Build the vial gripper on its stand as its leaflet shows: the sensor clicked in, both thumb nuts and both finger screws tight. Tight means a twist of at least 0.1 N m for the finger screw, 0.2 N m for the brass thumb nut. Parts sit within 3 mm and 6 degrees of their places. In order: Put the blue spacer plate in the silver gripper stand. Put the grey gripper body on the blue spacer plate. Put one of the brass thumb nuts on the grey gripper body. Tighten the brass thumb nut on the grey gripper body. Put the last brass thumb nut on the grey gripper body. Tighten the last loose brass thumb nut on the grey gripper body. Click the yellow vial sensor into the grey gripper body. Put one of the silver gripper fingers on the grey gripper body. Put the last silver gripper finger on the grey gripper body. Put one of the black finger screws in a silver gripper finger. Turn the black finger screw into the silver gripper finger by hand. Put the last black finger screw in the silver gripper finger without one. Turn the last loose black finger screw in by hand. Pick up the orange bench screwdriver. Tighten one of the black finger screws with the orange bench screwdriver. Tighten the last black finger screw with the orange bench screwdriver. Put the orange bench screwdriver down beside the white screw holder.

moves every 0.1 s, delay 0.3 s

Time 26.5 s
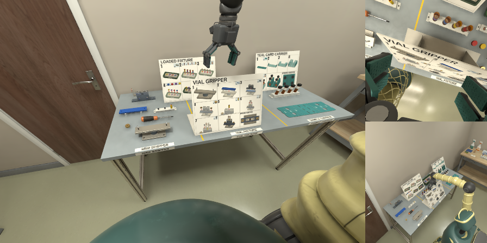C543 R545547396500600499597500525112e557450283

hold
R499498500
R499494500e500495500
R500489500e500489500
R500484499e500483500
R499480499e500480500
R499476500e500479499
R500475500e500479499
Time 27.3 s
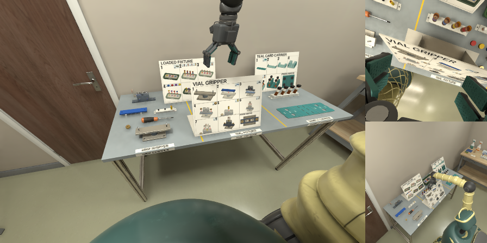C543 R545546396500600499597500525112e557451283

R500476499e500479499
R500478499e500479500
R499479500e500479500
R499479500e500479500
R500480500e500479500
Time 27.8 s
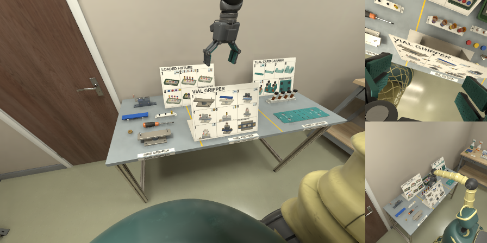C543 R545545396500600499597500525112e557451282

R500479500e500479500
R500478500e500479500
R499479500e500479500
R499480499e500479500
R500479499e500479500
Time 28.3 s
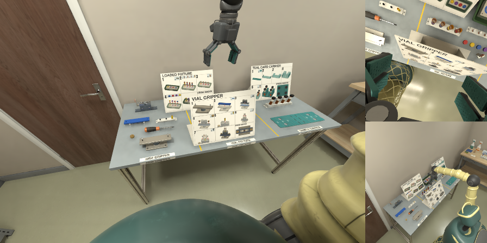C543 R545545396500600499597500525112e557451282

R500479500e500479500
R500479500e500479500
R499480500e500479500
R499480500e500479500
R500479500e500479500
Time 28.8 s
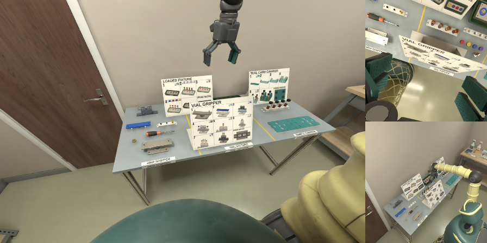C543 R545545396500600499597500525112e557451282

R500479499e500479500
R500479499e500479500
R499481500e500479501
R499486500e500481502
R499492500e500488501
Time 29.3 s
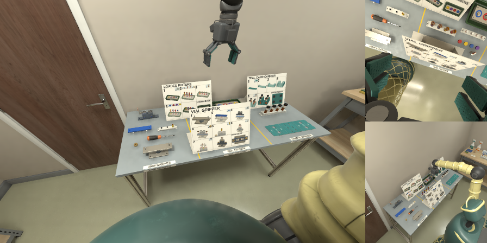C543 R545545396500600499597500525112e557451282

R500497500
hold
hold
hold
hold
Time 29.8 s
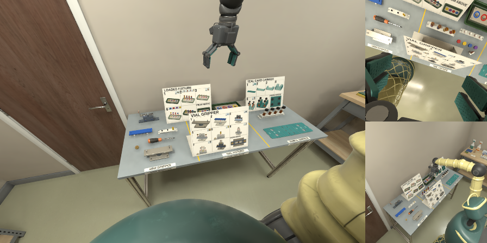C543 R545547396500600499597500525112e557450283

R509499502500502500468
R520499504500503500500
R533500506500505500500
R542500508501507500500
R546500510501508500500
R548499510500508499500
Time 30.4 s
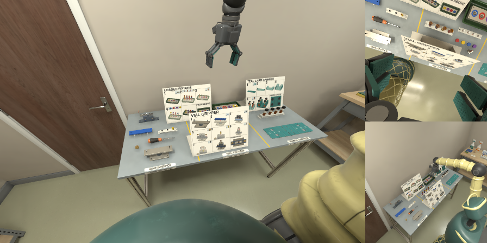C543 R549546397500600499597500522100e559450283

R549499510500508499500
R549500510500508499500
R549500510500508499500
R548500509500508499500
R543500508500507500500
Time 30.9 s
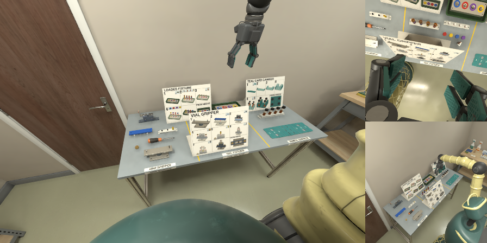C543 R573546402500600500600500508080e568452287

R537499508501506500500
R530499506500505499500
R523499504500504499500
R515500503500503499500
R510499502
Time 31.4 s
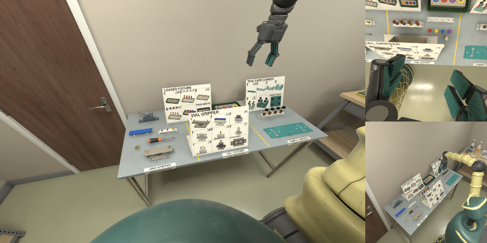C543 R598547407499600500600501495080e577455293

hold
R501500500
hold
hold
hold
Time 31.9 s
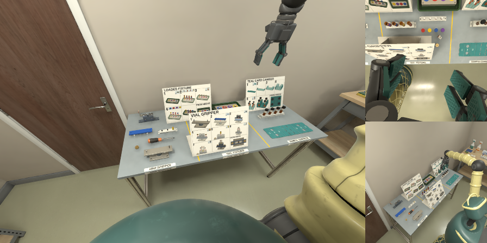C543 R606546409500600500600500490080e580456296

hold
R499499499
hold
hold
R499499499
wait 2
B500500504
B500500515
B500500530
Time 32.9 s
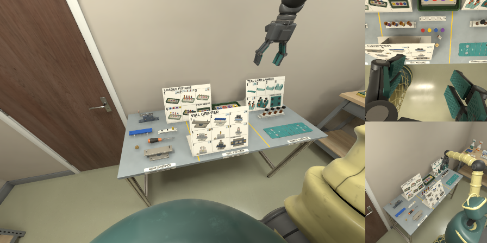C543 R606546408500600500600500490080e580456295

R496500502 B500500545
B500500557
R496499501 B500500566
B500500570
B500500571
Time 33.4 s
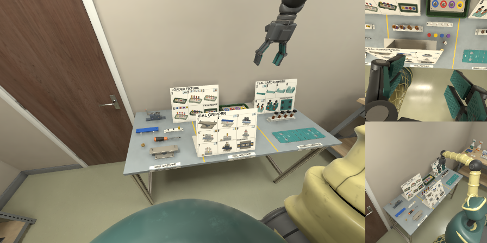C543 R605547409500600500600500490080e579456296

R499499500 B500500568
B500500560
R500500499 B500500549
B500500535
R502499497 B500500520
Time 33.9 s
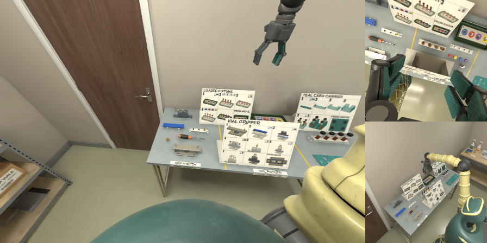C543 R605546409500600500600500490080e579456296

R503499498
R503500498
hold
hold
R498499500
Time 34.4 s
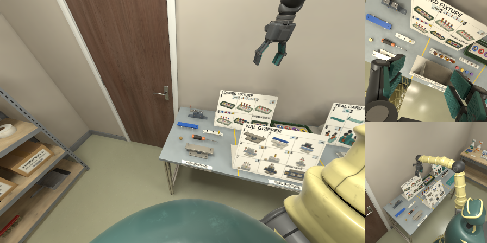C543 R605546409501600500600499490080e580456296

hold
hold
hold
hold
hold
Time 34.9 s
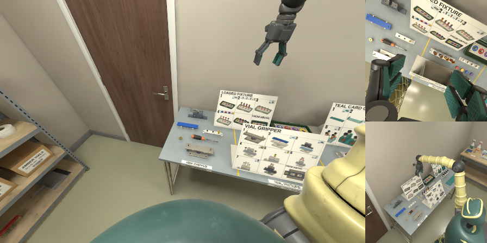C543 R606546409500600500600500490080e580456295

R492508501500497500500
R484519504500493500500
R476530507500489500500
R470536509500487500500
R466541508500485500500
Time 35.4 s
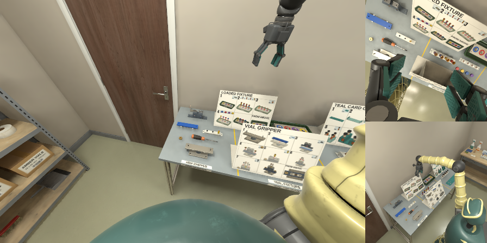C543 R603549409500600500600500494080e580456296

R464541509501484500500
R464543509501484500500
R464543509500484501500
R464543509500484501500
R465543509501484500500
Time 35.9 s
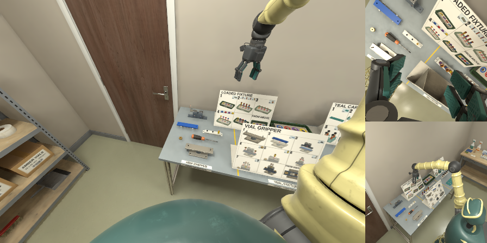C543 R587570414501600500598499520080e578460304

R465543509501484500500
R464543509500484501500
R464543509500484501500
R465543509501484500500
R465543509501484500500
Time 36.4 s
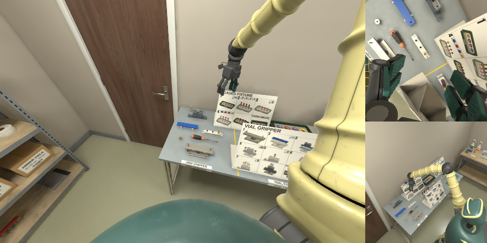C543 R570591418501600500589499545080e576467317

R464543509500484501500
R465542509500485501500
R465543509501484500500
R465543510501484500500
R464543509501484500500
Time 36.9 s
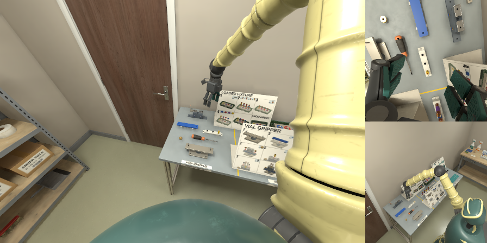C543 R551614423500600499572500570080e571478334

R464543509501484501500
R465542510501484501500
R468540509500485500500
R471536508501487500500
R474530506501489501500
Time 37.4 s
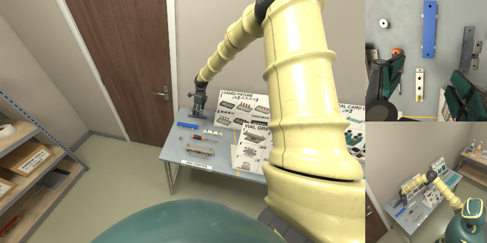C543 R530640428500600500545500589080e562494349

R480523505501491501500
R487515504501494500500
R493510502500497500500
R496504501
hold
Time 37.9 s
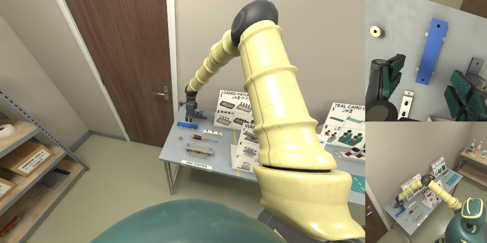C543 R517657432500600500525500597080e554509359

hold
hold
R501510501501500500476
R503521502
R504529502
R504530502
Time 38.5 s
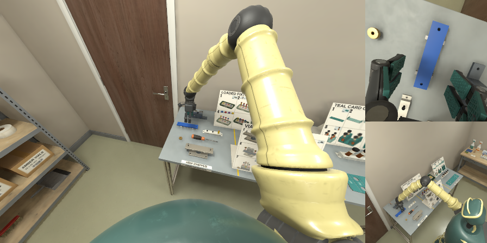C543 R515659432500600500524500597080e552511361

R503529501
R502524500
R501517500
R500511499
R500505499
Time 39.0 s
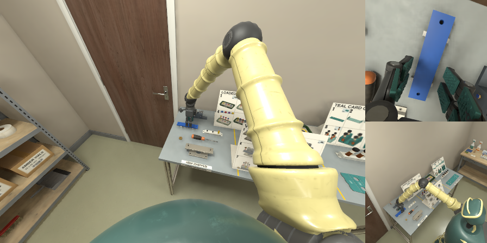C543 R517673433500600500524500597056e551521366

hold
R500500500
R500500500500500500496
hold
R499499500500500500460
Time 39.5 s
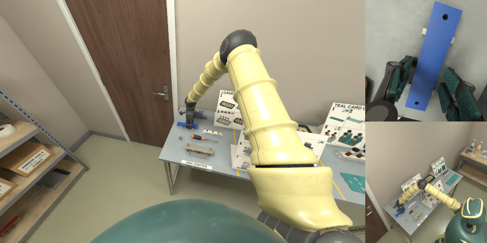C543 R518678433500600500524500597056e550525367

R499499500500500500460
R500500500500500500460
R500500500
hold
hold
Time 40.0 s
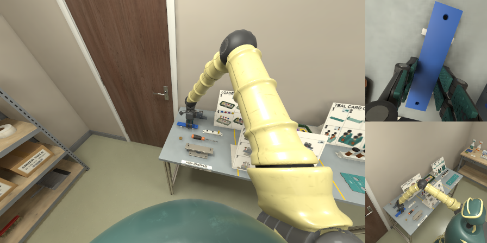C543 R517678433500600500524500597039e550525367

R500488499
R501477496
R508471483
R516473468
R521476458500499500500
R523479454
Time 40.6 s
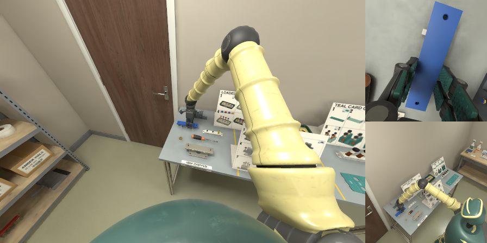C543 R518675433500600501524500597039e551521365

R524481453
R524482453
R523483455
R520484460
R517487467
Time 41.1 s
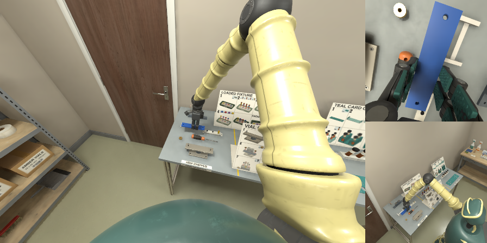C543 R529662412500600501523499597039e558501355

R513490474
R508493483
R505495489
hold
R501499499
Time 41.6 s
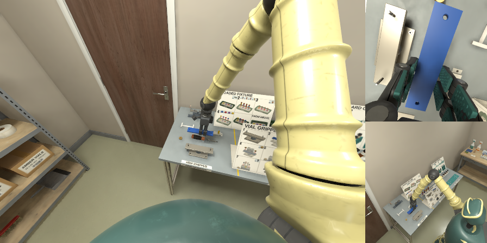C543 R539654392500600501523499597039e563488344

hold
hold
R498501491
R495501482
R493502472
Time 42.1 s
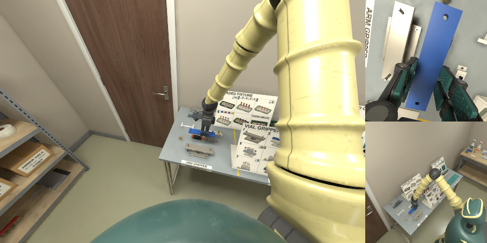C543 R540653389500600501523499597039e563486342

R491503467499501500500
R491504466
R492505470
R495509480
R497513490
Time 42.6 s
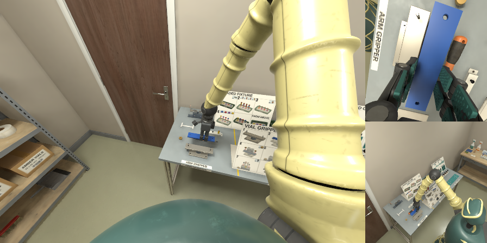C543 R538654379500600500524500597039e558484340

R499513497
R500509499
R500504500
hold
hold
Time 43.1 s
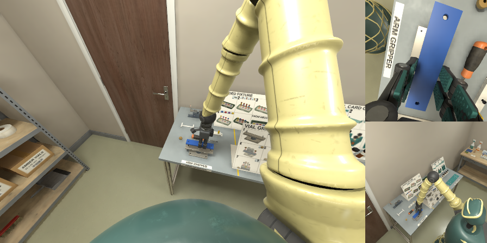C543 R536659369500600500524500597039e550485342

hold
hold
hold
R500500500
R500501501
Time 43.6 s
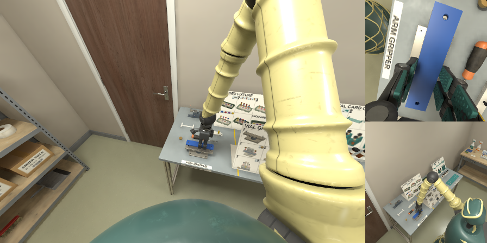C543 R536661369500600500524500597039e550486343

R500503501
R500505500
R500505500501500500500
R500505500
R500505500
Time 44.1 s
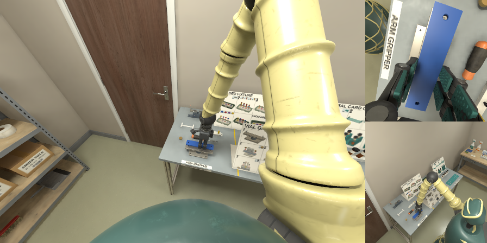C543 R536662370500600500524500597039e550487343

R500506500
R500505500
R500505500
R500505500
R500506500
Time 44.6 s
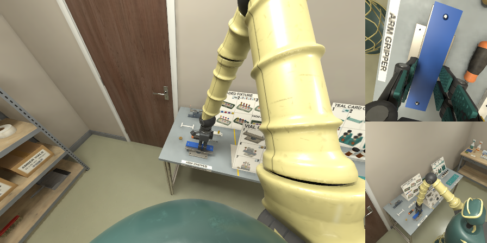C543 R536665370500600500524500597039e548489345

R500506500
R500505500
R500504500
R500503500
R500503500
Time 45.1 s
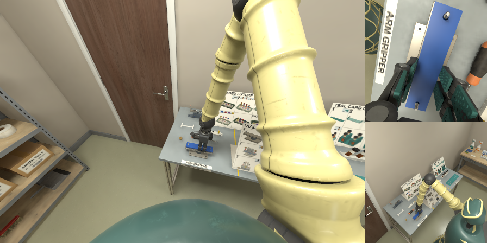C543 R536668370500600500524500597039e546492347

R500503500
hold
hold
R500500500
hold
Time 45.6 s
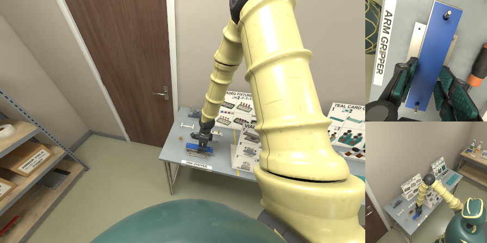C543 R536669370500600501524499597039e546493349

hold
hold
R500500500500500500515
R500500500500500500511
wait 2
R500496500
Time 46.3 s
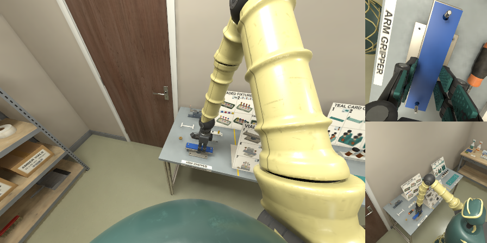C543 R536669370500600501524499597044e545493348

R499487500
R500478502500500500526
R501470510
R502471523
R503482539500499500500
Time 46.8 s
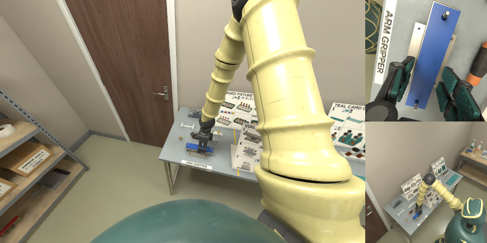C543 R536668370500600500524500597051e547491347

R503494550
R504499554499499500500
R504499554
R504499552
R504499553
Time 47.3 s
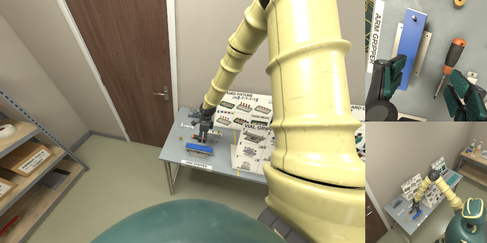C543 R537656385500600501523499597076e559487344

R504500553501499500500
R504500554
R504499554
R504499553
R504499552
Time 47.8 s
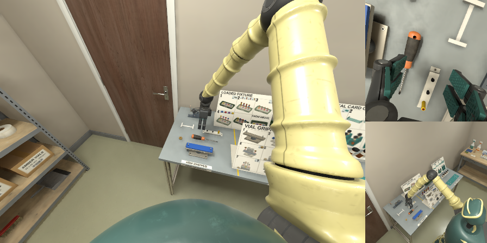C543 R539656414500600499521501598076e569499352

R503500550501499500500
R503500546
R503500541
R502499533
R501499524
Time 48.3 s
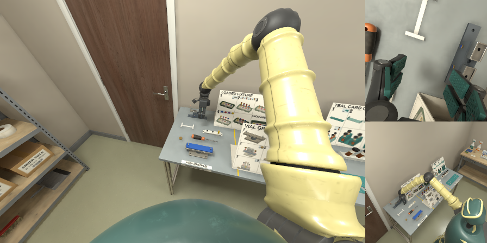C543 R542655443500600499521501598076e572514361

R500499516
R500500509
R500499504
hold
hold
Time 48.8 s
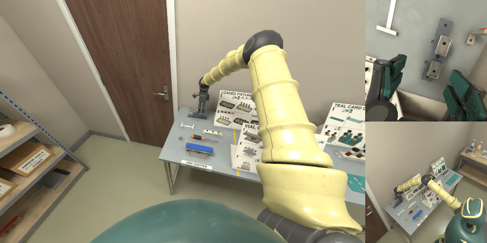C543 R543655459500600499520501598076e570525367

R496507503500500499478
R494516507
R493523509
R494524508
R497522504501501500500
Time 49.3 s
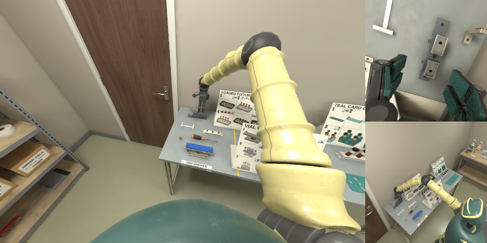C543 R543656461500600500520500598076e569527368

R499520501
R499514500
R499510499
hold
hold
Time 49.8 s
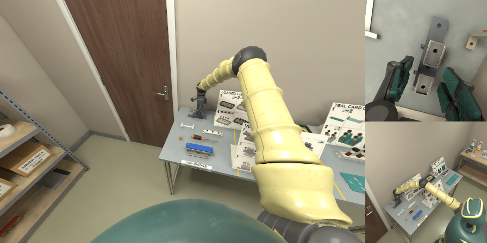C543 R540668464501600500521500598055e565538372

R500499499500500500496
hold
hold
hold
R500499500500500500460
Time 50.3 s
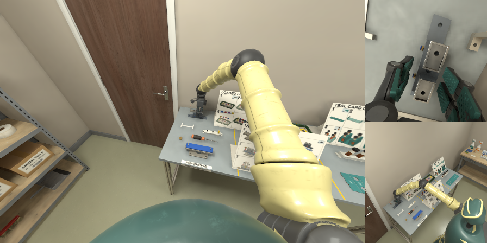C543 R540671464500600500521500598053e565539372

R500499500500500500460
R499499500500500500461
hold
hold
hold
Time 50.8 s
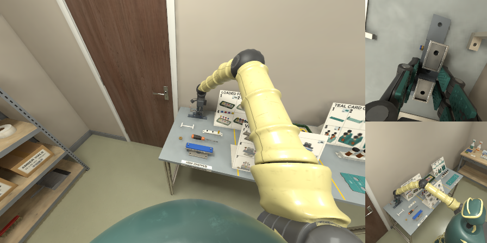C543 R540671464500600500521500598034e565539372

R499488499
R499478495
R498472480
R497474461
R496479450
R496484446
